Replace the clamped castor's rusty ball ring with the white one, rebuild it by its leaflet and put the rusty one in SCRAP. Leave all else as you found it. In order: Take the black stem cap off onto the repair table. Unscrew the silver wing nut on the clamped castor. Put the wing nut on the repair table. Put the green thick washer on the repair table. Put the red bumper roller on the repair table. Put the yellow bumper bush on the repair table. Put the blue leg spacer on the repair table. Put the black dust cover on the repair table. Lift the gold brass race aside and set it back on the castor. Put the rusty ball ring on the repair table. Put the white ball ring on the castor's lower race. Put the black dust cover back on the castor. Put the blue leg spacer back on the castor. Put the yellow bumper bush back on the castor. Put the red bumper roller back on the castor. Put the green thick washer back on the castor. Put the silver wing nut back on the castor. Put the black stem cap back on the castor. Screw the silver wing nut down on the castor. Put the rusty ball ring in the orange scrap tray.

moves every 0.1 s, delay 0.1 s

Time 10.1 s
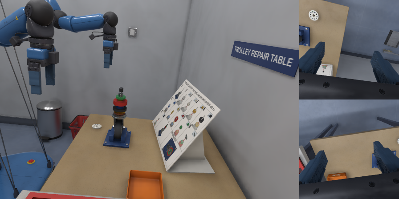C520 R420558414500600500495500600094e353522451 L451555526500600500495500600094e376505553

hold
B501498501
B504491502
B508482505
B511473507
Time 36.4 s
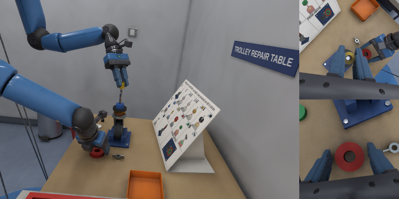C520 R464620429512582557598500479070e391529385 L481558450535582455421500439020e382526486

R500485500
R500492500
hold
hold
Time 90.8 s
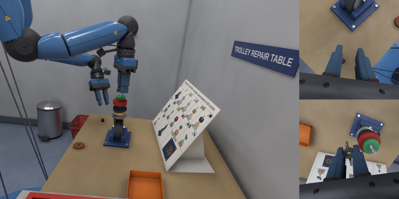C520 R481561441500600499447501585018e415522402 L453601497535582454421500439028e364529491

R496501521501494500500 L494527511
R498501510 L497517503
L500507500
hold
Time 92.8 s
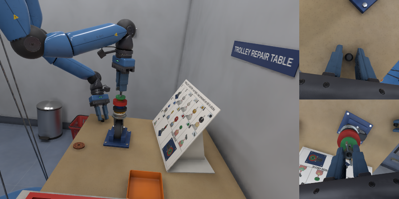C520 R479563452500600500439500579018e415520406 L454621499535582455421500439028e375527496

R499499500
R499504500 L500501500500500500472
R499512500 L499503500
R499514499500500501532
R499509499
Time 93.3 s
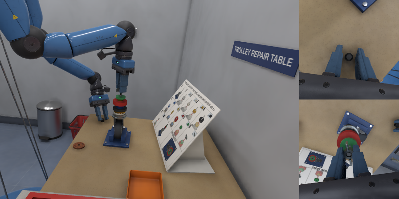C520 R479566452500600500439500579018e415520406 L454622499535582455421500439023e375527496

L500500500
hold
hold
hold
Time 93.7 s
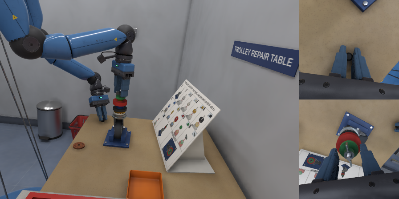C520 R479568452499600500439500579050e415521406 L454622499535582455421500439015e376527496

hold
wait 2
R519500502 L500489500
R536501501 L500476500
R530500487 L500464497
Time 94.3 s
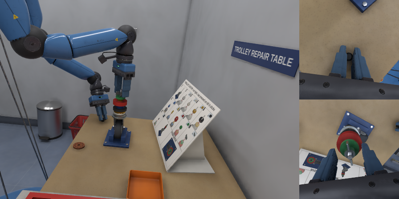C520 R482568453499600500439500579050e417519407 L453620499535582455421500439015e374528496

R512501472 L500456494
R488501466 L497451492
R470500468 L496448490500500500500
R465499484 L496448489
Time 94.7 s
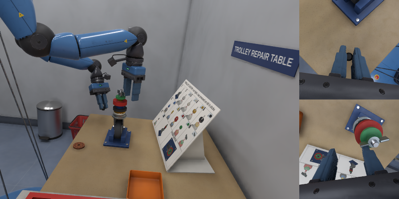C520 R488568444499600501439499579051e419519404 L453602497535582455421500439015e364529491

R471499503 L496450489
R483499517 L497452489
R496500525 L499453490
R515500529 L499453491
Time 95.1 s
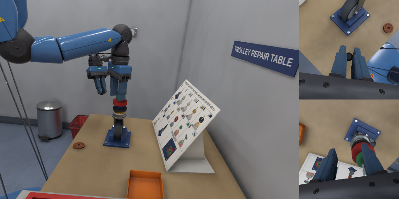C520 R477568442500600500439500579050e410523400 L452580492535582456421501438015e358529488

R530500527 L498454491
R532500513 L498464492
R526500496 L499475495
R516500482 L499487497
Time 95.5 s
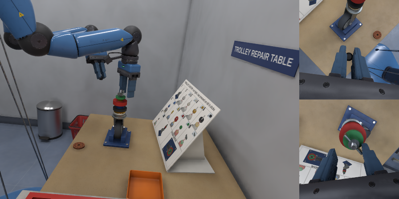C520 R486568453499600500439500579050e421517408 L451561489535582456421500438015e357529488

R505499474500500499500
R486499470
R470500472 L500499499
R466501486
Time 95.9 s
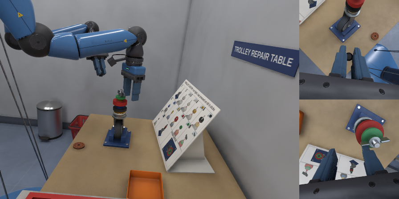C520 R488568444500600500439500579050e419519404 L451558488535582455421500439015e357529488

R471500503
R482500517
R496501525
R515501528
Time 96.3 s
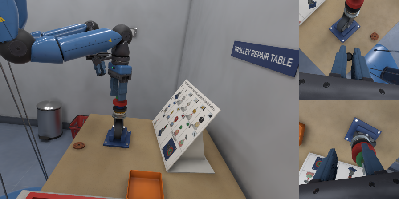C520 R477568443500600500439500579050e410523400 L451558488535582455421500439015e357529488

R531500525
R534499512
R527499497
R515499483
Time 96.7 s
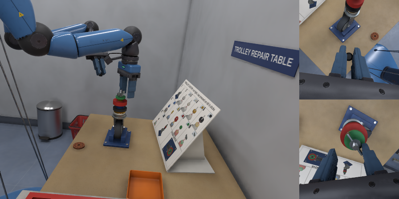C520 R487569452499600499438500579050e421517408 L451558488535582455421500439015e357529488

R504498474
R485499471
R468499474
R465500487
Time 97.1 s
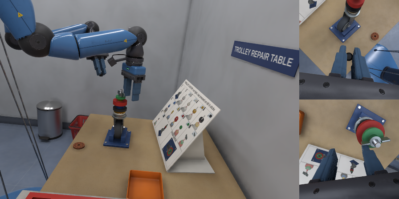C520 R488568444500600500439500579050e419519404 L451558488535582455421500439015e357529488

R472500504
R483501517
R496502524
R514502528
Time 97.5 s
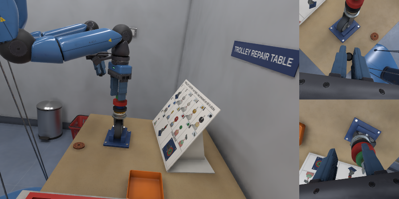C520 R477568443500600500439500579050e410523400 L451558488535582455421500439015e357529488

R529501527
R532500514
R527499497
R517499483
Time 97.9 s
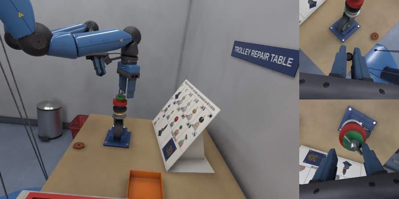C520 R486569453499600499438500579050e420518408 L451558488535582455421500439015e357529488

R505499475
R486499470
R469500471
R465500484
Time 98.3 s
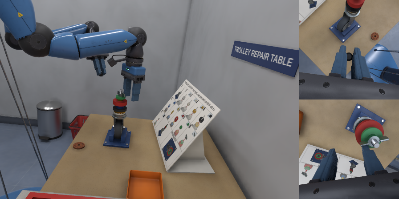C520 R488569444500600500439500579050e419519404 L451558488535582455421500439015e357529488

R471500501
R483500516
R495501525
R515501530
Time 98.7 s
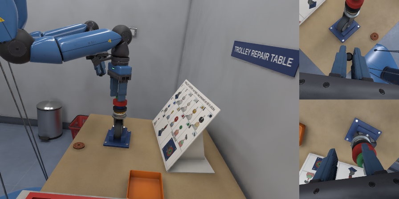C520 R477569442500600500439500579050e410523400 L451558488535582455421500439015e357529488

R530501528
R531500517
R521499504501500500460
R493499498501500500460
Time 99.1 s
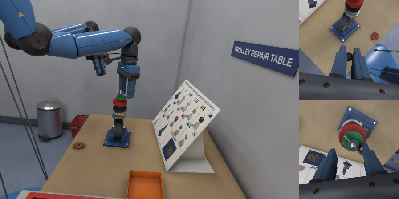C520 R486569453499600499438500579050e420518408 L451558488535582455421500439015e357529488

R470498498500500499460
R474499498
R490499499
R499500500500500501461
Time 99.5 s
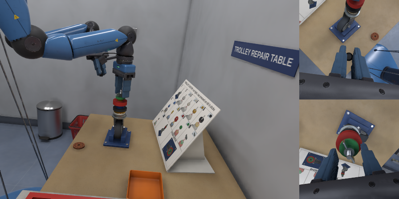C520 R479569452500600500438500579039e415520406 L451558488535582455421500439015e358529488

hold
hold
hold
hold
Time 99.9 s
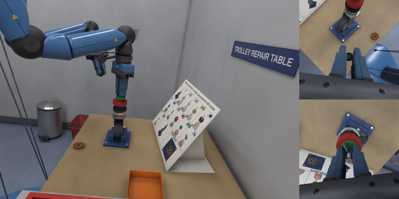C520 R479569452499600499438500579019e415520406 L451558488535582455421500439015e357529488

hold
hold
R501501502501512499500
R501501501501524499500
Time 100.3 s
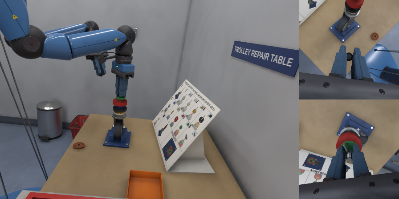C520 R479569452499600499440500580019e415520406 L451558488535582455421500439015e357529488

R501501501500531500500
R500501501500536500500
R500502501500537500500
R500502500500537500500
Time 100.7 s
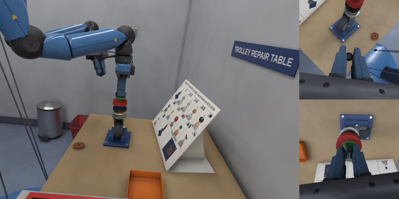C520 R479569452500600500484500599019e415521406 L451558488535582455421500439015e357529488

R500502500500538500500
R500502500500536500500
R500502499500527500500
R500502499500518500500
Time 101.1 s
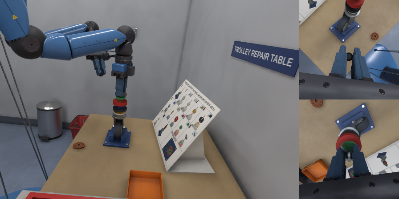C520 R479569452500600500539500592019e415521406 L451558488535582455421500439015e357529488

R500502499500514500500 L500500500
R500502499500514500500
R500502499500514500500
R500502499500514500500
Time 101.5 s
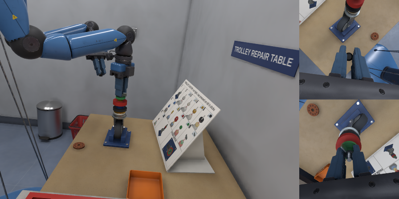C520 R479569452500600500553500584019e415521406 L451558488535582455421500439015e357529488

R500502499500514500500
R500502499500514500500
R500502499500514500500
R500502499500514500500
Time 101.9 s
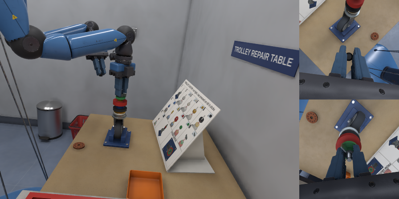C520 R479569452500600501570500572019e415521406 L451558488535582455421500439015e357529488

R500502499500514500500
R500500500500497500500
R500500500500492500500
hold
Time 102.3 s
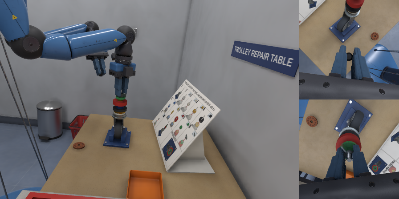C520 R479569453500600501572500569019e415521406 L451558488535582455421500439015e357529488

hold
hold
R500499499500499500517
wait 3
R500499500
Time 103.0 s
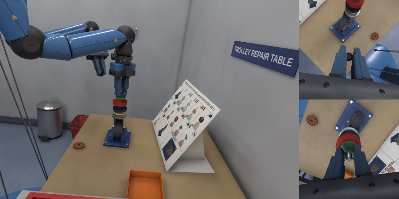C520 R479569452500600501572500570030e415521406 L451558488535582455421500439015e357529488

R500499500500500500500 L500500499
R500499501 L503500496
R500495500 L506500492
R500482500 L512500484
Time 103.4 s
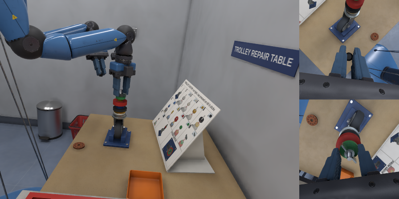C520 R479568452500600501571500570036e415521406 L451558487535582455421500439015e358529488

R499472498500501500522 L517500476
R492480489503505501500 L520500473
R484494478506509502500 L521500472
R477502468508513502500 L521500470
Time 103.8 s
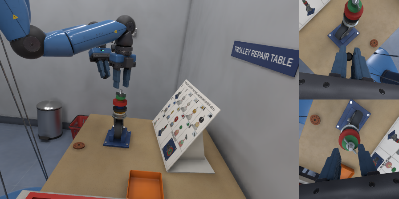C520 R478560451499600503574499568036e414521405 L459558478535582455421500439015e362529489

R472507463510516503500 L522499469
R469517467511517504500 L521499470
R468527476511518503500 L520500471
R470536487511518503500 L521501471
